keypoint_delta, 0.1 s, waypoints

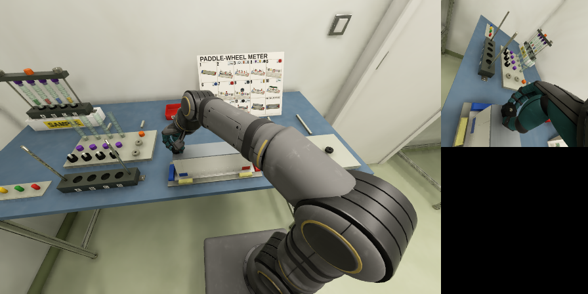R -142 392 358, 1 100 -1, -85 1 53, 22, tips 11 22 104, 21 57 105, 5 56 105. Base. Head -7 47. Camera 529, 0 73 68, 100 0 0

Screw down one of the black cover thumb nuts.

R499499500471500497527499505t503518495i499491498m500492497 B500500500 E503500
